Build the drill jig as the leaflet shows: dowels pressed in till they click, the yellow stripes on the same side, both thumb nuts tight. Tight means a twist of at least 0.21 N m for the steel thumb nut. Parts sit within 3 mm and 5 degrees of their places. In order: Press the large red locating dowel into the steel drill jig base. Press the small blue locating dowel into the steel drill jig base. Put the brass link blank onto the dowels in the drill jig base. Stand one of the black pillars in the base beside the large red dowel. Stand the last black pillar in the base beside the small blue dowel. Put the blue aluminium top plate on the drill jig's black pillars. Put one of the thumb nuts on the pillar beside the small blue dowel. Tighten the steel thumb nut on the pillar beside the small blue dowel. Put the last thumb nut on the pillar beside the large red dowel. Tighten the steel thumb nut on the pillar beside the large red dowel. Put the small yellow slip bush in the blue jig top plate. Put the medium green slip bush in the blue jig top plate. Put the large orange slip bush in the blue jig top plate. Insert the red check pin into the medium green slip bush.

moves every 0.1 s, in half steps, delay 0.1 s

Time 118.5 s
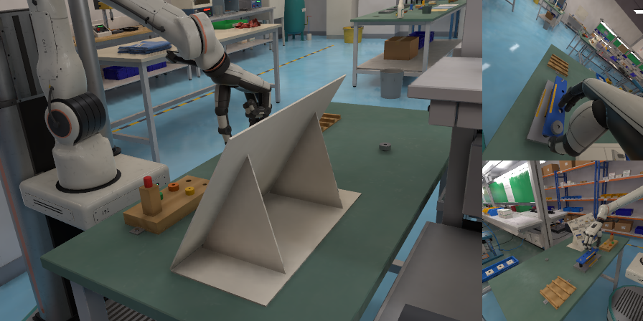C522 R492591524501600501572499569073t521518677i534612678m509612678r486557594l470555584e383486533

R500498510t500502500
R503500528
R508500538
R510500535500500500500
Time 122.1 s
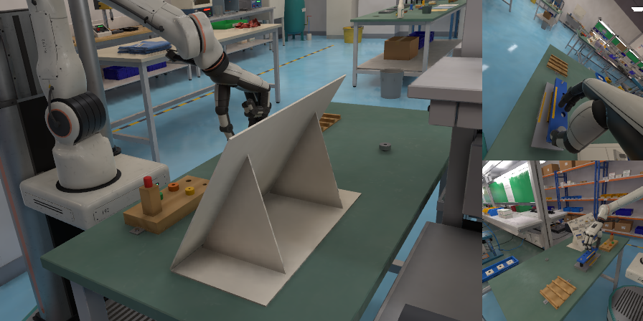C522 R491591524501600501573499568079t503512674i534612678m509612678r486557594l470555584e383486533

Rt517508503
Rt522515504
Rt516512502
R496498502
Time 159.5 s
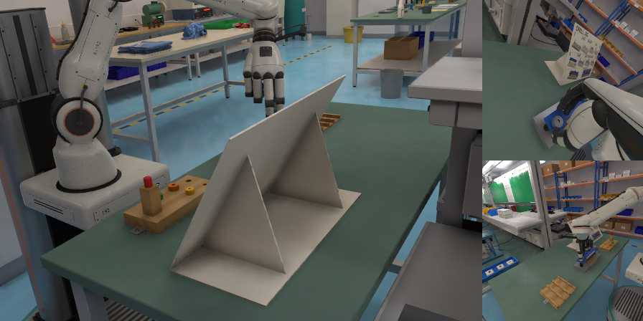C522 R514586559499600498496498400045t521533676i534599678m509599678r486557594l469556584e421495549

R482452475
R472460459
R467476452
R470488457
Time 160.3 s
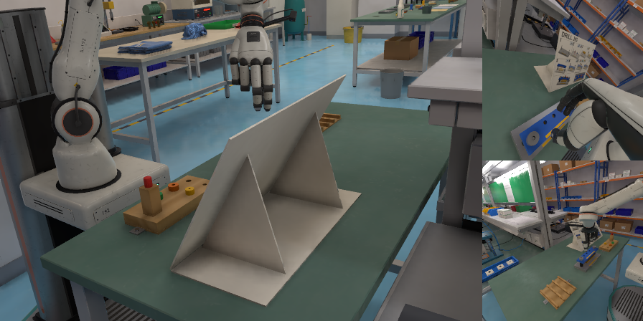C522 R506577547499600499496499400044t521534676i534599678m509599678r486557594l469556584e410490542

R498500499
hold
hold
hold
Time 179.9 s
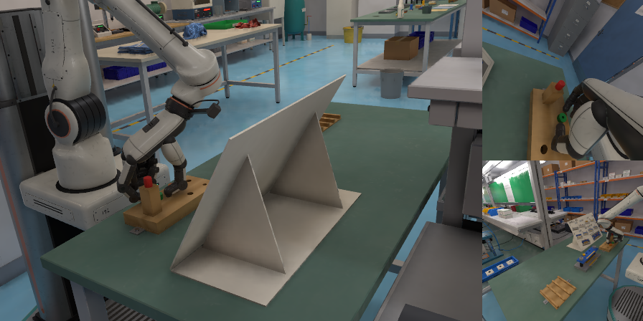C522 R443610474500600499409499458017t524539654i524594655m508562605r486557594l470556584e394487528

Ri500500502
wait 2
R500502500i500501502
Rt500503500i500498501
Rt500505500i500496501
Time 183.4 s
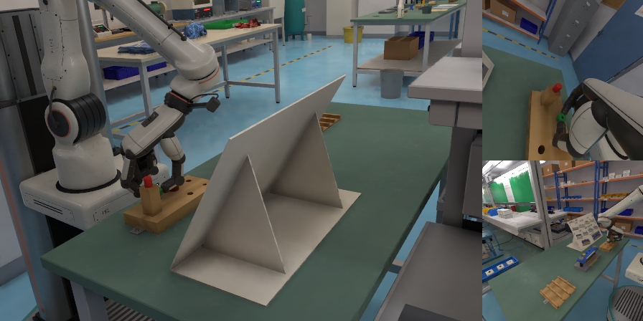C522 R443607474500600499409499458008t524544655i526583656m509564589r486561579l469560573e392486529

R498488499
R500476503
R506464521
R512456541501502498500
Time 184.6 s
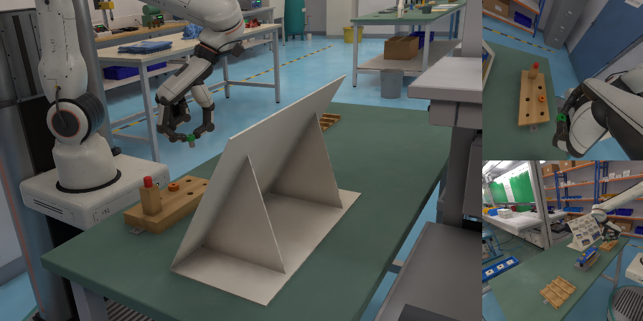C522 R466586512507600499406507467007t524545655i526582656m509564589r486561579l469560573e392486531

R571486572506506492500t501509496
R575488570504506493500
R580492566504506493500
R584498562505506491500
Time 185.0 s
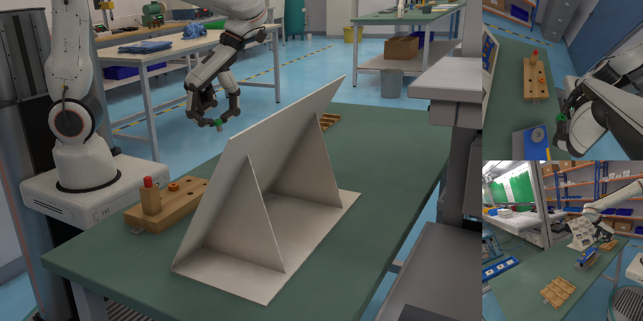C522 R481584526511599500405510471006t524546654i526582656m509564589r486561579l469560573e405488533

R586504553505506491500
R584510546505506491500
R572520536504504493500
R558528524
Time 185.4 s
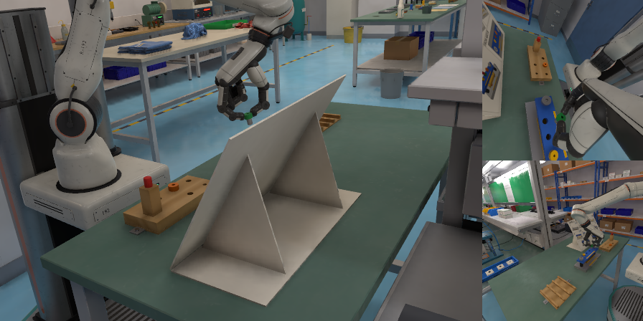C522 R499587536514599501404514475006t524546654i526582656m509564589r486561579l469560573e421493536

R534528512
R513522503
hold
R498502499
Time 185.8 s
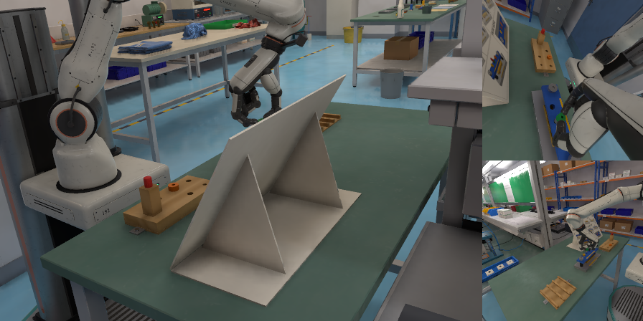C522 R504592538515599501404515475006t524546654i526582656m509564589r486561579l469560573e425496537

Rt501507497i501492496
Rt501504499i501495498l500500499
Rt500503499i500496498
R497502500500500497500
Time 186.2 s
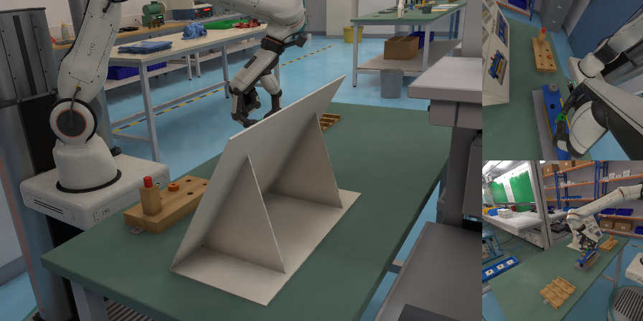C522 R504592538516599502404516475007t524545655i526582657m509564589r486561579l468560572e425495537

R499506502l501500500
R497506503
R497504500
R494502498
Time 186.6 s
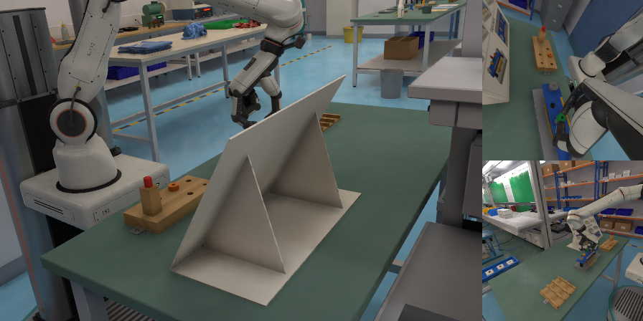C522 R504593539517599501405517475008t524544655i526582656m509564589r486561579l469560572e425495537

R493500499
R493500499
R494500498500500503500
R500500500498500509500
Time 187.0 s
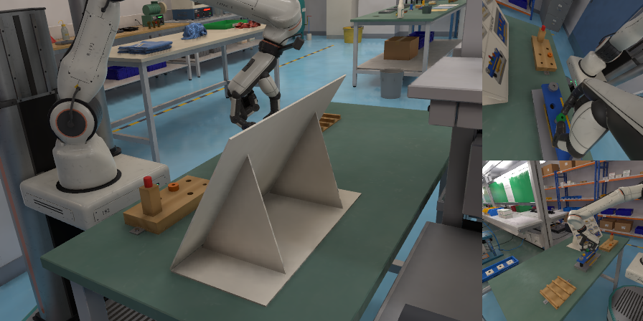C522 R503594538516599501404516475008t524544655i526582656m509564589r486561579l469560572e424495537

R506500502496500517500
R509502502495500522500t501505498i501495497
R508504499495500522500t501506498i501494497
R503504500t501507498i501493497
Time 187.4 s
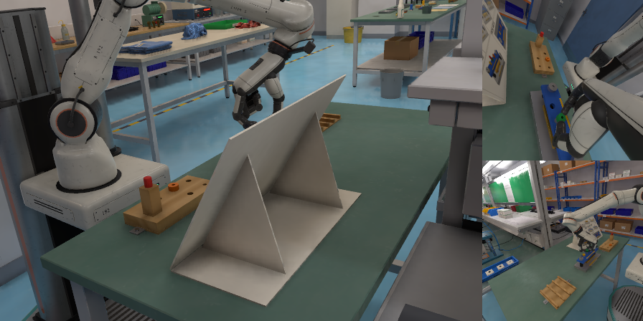C522 R504594538502600498403501475007t524544655i526582656m509564589r486561579l469560572e435501539

R500502500497500503500t501508497i501492496
Ri501493497
Rt501504499i501496499
hold
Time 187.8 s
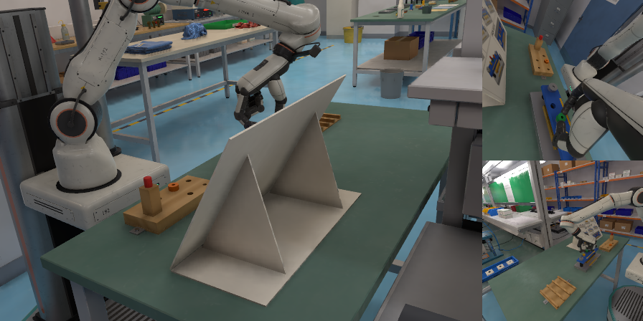C522 R504595538500600497403499475007t524545655i526582656m509564589r486561579l469560572e436502539

R497500500i501496498
R497506500t500504498
R498510499
R498510499
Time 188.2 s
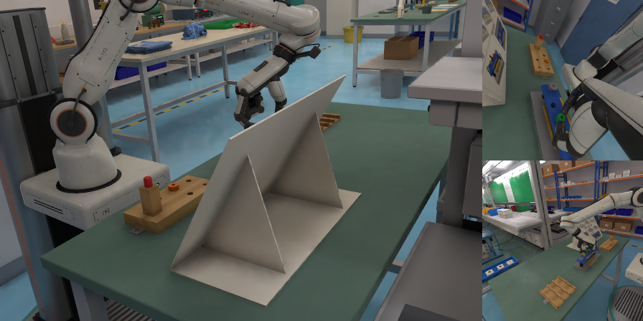C522 R504596539500600497403499475008t524544655i526582656m509564589r486561579l469560572e436502539

R498508499
R498506499
hold
Rt500505499
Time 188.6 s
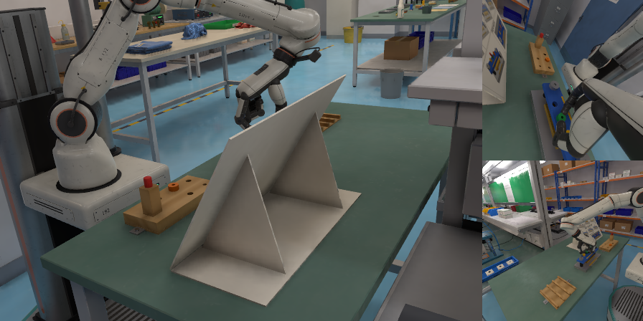C522 R504598539500600497403499475006t524546654i526581656m509564589r486562579l469560572e437503539

Rt501506499i501495499
Rt501507498i501494498
Rt501505498i501495498
Rt501502499i500500499m500499503r500499502l501499502
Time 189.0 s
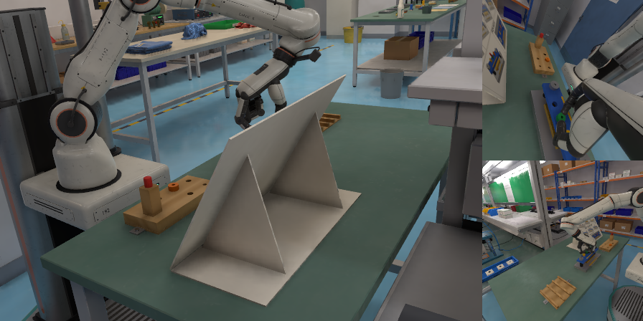C522 R504597539500600497403500475005t524546654i526582656m509564589r486562579l469560572e437502539

Rt500499500i499503500m500499504r500498503l501499503
Rt500498500i499504500r500499502l500499502
Rt500497500i499504500m500500503r500499502l501499502
Rt500495500i499506500m500499505r500499504l501499504
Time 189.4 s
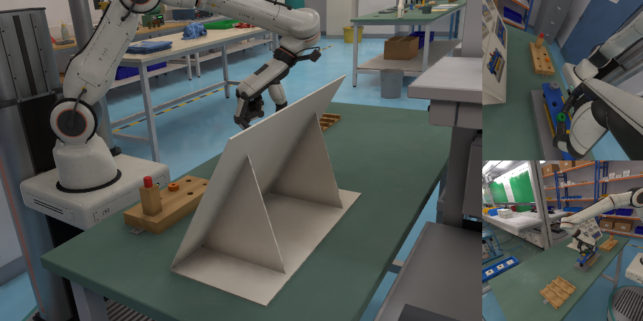C522 R504598538500600497403499475010t523543654i525586656m509563594r486559583l468558575e437503539

Ri499507500m500499508r500498507l501498506
Rt501498501i499506501m500500508r499499508l501499506
Rm500500507r499499506l501499505
Rt501500500r500499504
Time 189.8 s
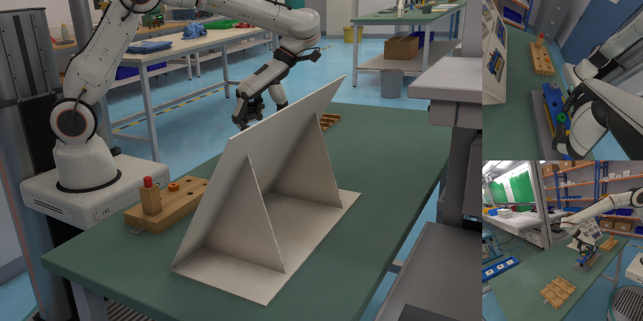C522 R504597539500600497403499475016t524540655i524593656m509562602r486558591l469556582e437503539

Rl501499502
R498490499m500500501r500500501
R497478497t500498500i500502500l501500501
R486464489m500500501
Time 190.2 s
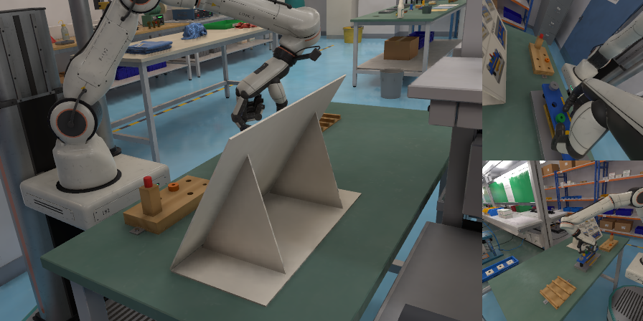C522 R504595538500600497403499475017t524539654i524594657m509561605r486557593l469555584e436502539

R474454475i500501500
R453460453
R436470436
R427482429
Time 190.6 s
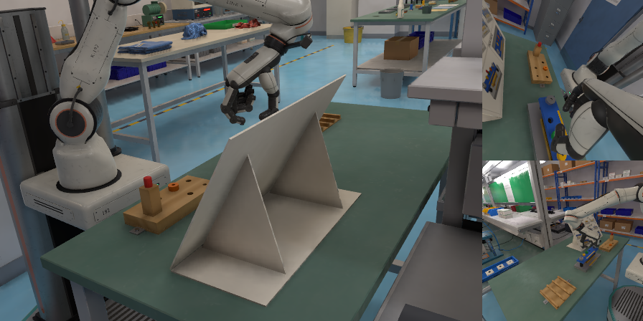C522 R495587529501600498403500475019t524538654i524595656m509561605r486557594l470556585e425495535

R425488425500502503500
R423494423500502503500
R425500425
R423506423
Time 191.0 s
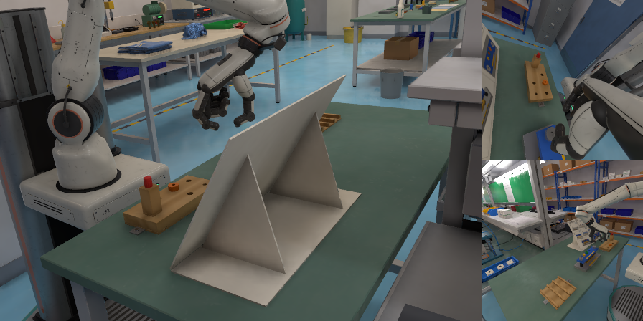C522 R476586511501600499403501475019t524538654i524595656m509561605r486557594l470556585e410489531

R423510423
R423516423499500502500
R426522426
R429534428
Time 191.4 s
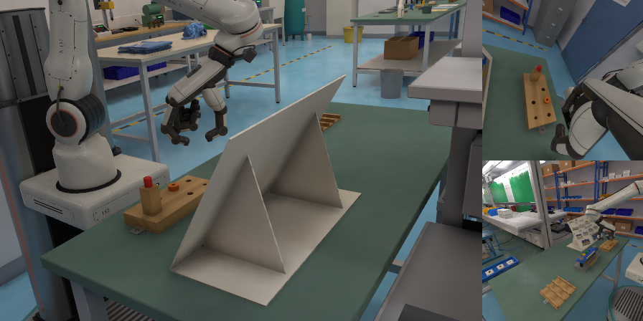C522 R462590496502600500403502475019t524538654i524595656m509561605r486557594l470556585e397487529

R437546435
R453554453
R470554470
R486542486499500502500
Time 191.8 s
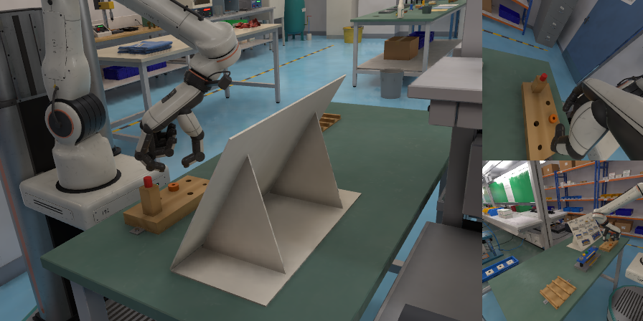C522 R451601486501600500403501475019t524538654i524595656m509561605r486557594l470556585e396487528

R494528495
R498512499
hold
hold
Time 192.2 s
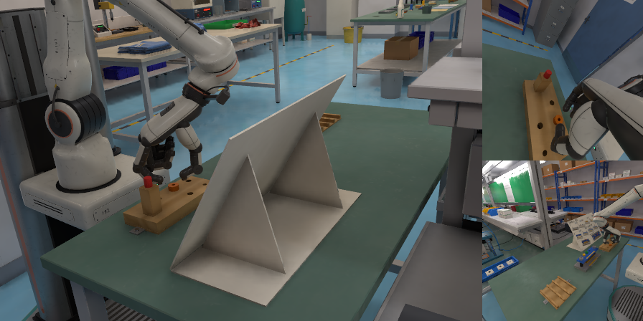C522 R451605485501600500403500475019t524538654i524595656m509561605r486557594l470556585e398487528

R497506500499500502500
R497516500
R498522499
R498522499
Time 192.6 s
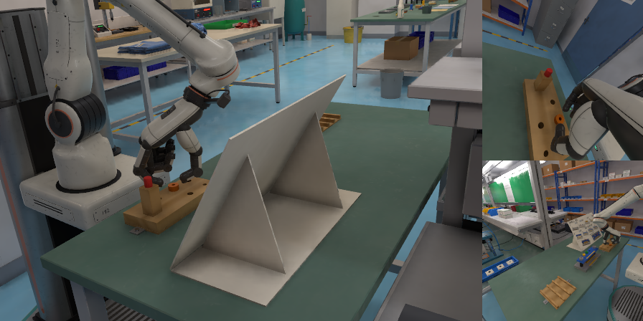C522 R450608485500600499403499475019t524538654i524595656m509561605r486557594l470556585e400487527

R498516499
R498508499
R500504500
R500504500
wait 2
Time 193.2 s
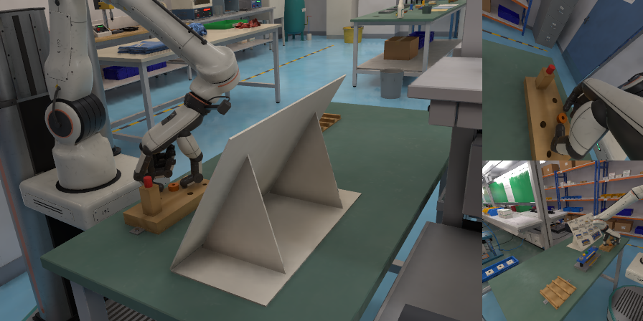C522 R450610485500600499403499475019t524538654i524595656m509561605r486557594l470556585e401487526

R500502500i499501502
R500500500t500504500i500499501
Rt500506500i500496501
R500500500
Ri500496500
Ri500496500
Rt500501500i501496500
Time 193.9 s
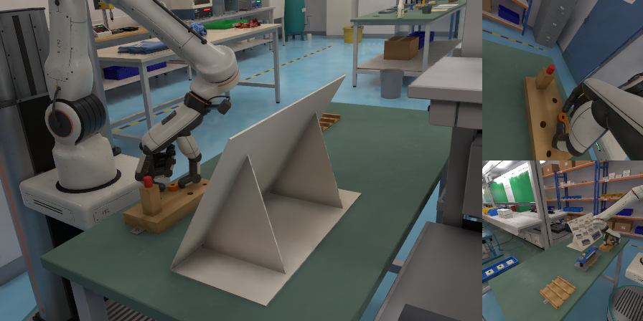C522 R450610485500600499403499475012t524543654i525591656m509561605r486557594l470556585e401488527

Rt500502500i500496501
Rt500503500i500496501
Rt500498500i500496501
Rt500500499i500499499
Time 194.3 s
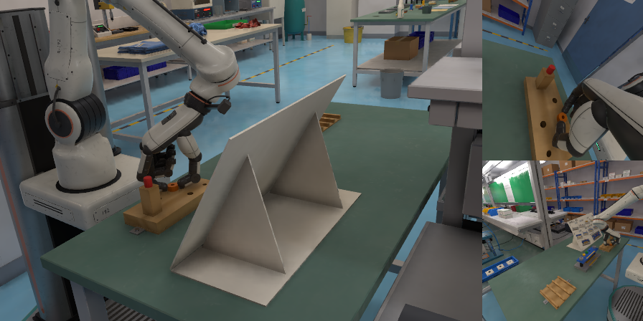C522 R450609485500600499403500475009t524544655i525586657m509561605r486557594l470556585e401487527

Rt501505498i501496498m500500497r500500498l501500498
Rt501510497i501494497m500499495r500500496l501501496
Rt501510497i501492497r500500496
Rt501509497i502491497m500500495r500500496l501501496
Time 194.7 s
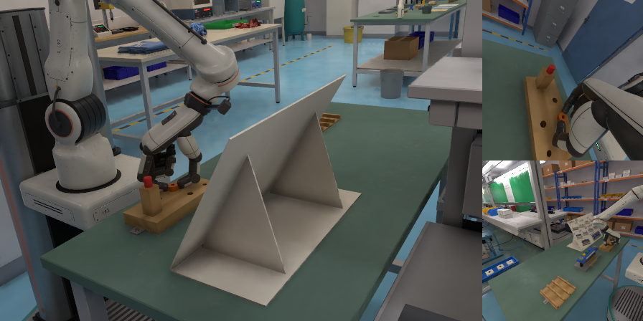C522 R451610485500600499403500475006t525546654i525585656m509561601r486557590l470556581e401487527

Rt501509497m500500495r500500496l501501497
Rm500500496r500501496l500501497
Rm500500496r500501496l500501497
Rm500500496r500501496l500501497
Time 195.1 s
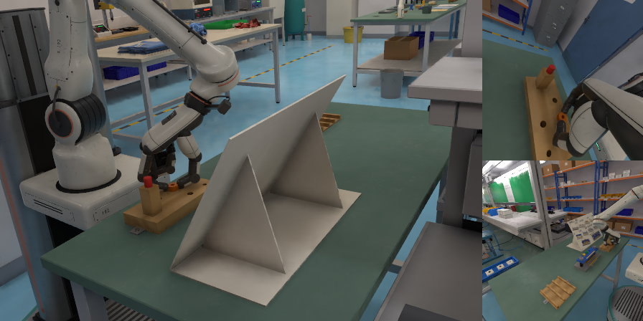C522 R450610485500600499403500475006t525546654i526585656m509561595r486558585l470558577e401487527

Rm500500496r500501496l500501497
Rm500501497r499501497l500501497
hold
Rm500502498r499502498l500501498
R498496499
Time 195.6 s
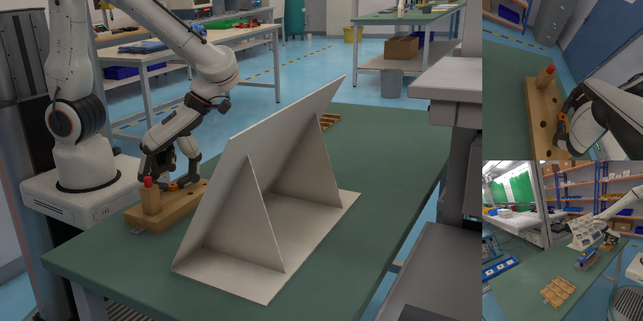C522 R450610485500600499403500475006t524546654i526585656m509562591r486559581l469559573e401487527

R498492499
R497486500
R499482502
R500488500
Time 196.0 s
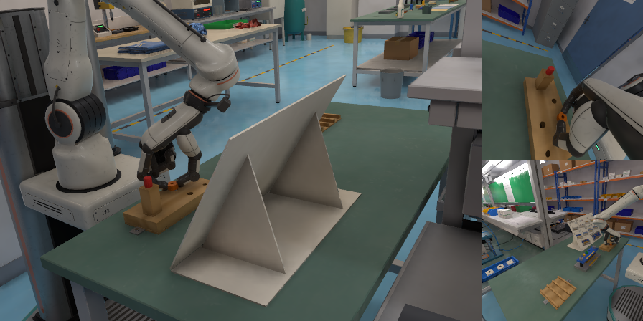C522 R450607485500600499403500475007t524546654i526585657m509563590r485560580l469560572e399487527

hold
hold
R498486499
R499472504
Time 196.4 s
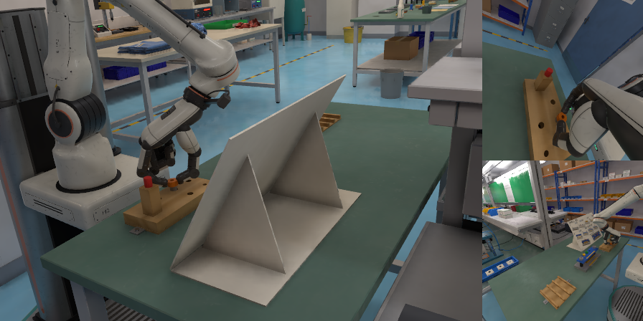C522 R450606485500600499403500475007t524546654i526585657m509563590r485560580l469560572e398487527

R505458522
R511450543501500498500
R522448565501500496500
R533450579502500494500
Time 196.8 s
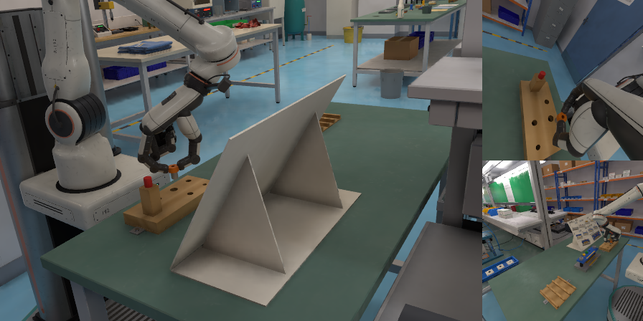C522 R453597491501600499403501475007t524546654i526585657m509563590r485560580l469560572e392486530

R545456587502500494500
R555464582504500493500
R564470579504500493500
R571474574505500491500
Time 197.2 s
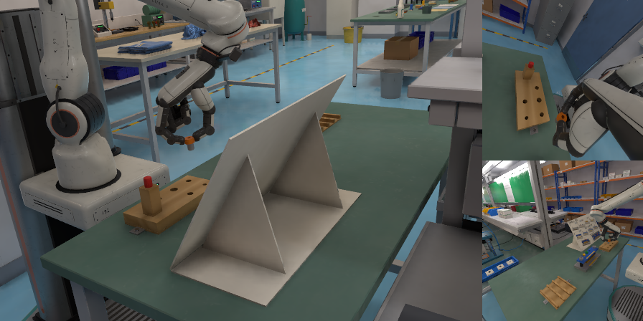C522 R464587510506600499403506475007t524546654i526585657m509563590r485560580l469560572e395487531

R577482567505500491500
R585488560505500491500
R591498550503500490500
R592508540503500490500
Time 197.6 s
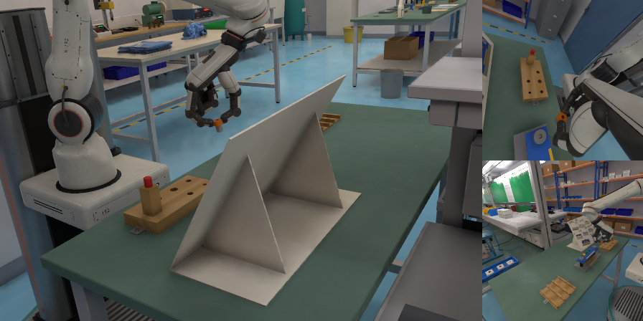C522 R485584525512599500404512476007t524546654i526585657m509563590r485560580l469560572e408489533

R578520525505500491500
R561528514
R535528505
R513522500
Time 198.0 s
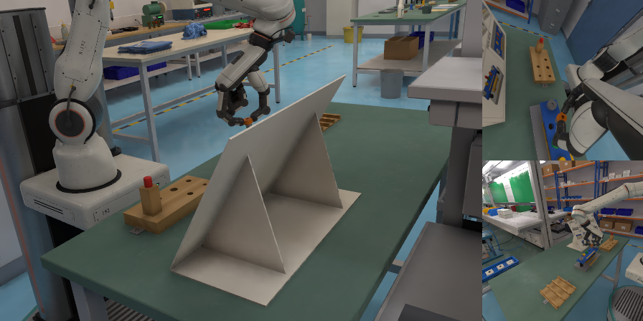C522 R498589529514599501404514476007t524546654i526585657m509563590r485560580l469560572e420493534

R501512498
hold
R498498499500500497500t503509497m500501499r500501499
hold
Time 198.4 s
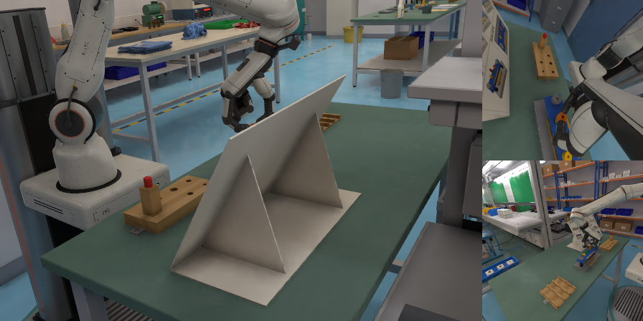C522 R499591529516599502404516476007t525546654i526585657m509563589r485560580l469560572e420493534

hold
R500502500
R500506500501500498500
R500506500
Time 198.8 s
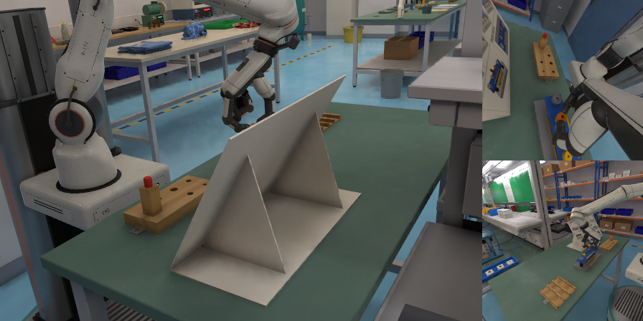C522 R499592530516599502404516476007t526546655i526585657m509564589r486561579l469560572e420493534

R498504499
R496502499
R491502498
hold
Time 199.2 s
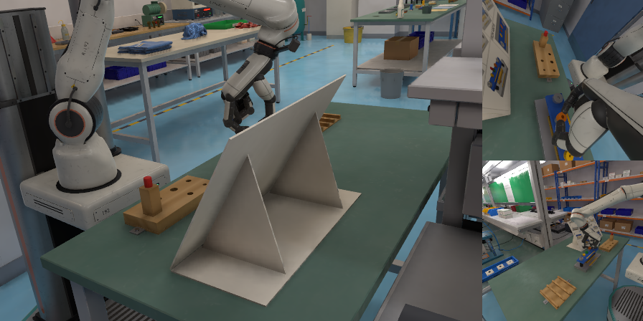C522 R499593530517599502404517476007t526546655i526585657m509564589r486561579l469560572e420493534

R494500498
R500498500498500509500
R506498502495500519500
R509504502494500523500t500509497i501491495
